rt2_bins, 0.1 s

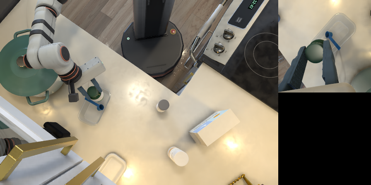R 478 -370 171, 46 20 -87, 40 -91 0, 37. Camera 617 -210 936, -15 3 -99, 16 99 0

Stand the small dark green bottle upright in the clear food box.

0 128 128 118 128 128 128 181
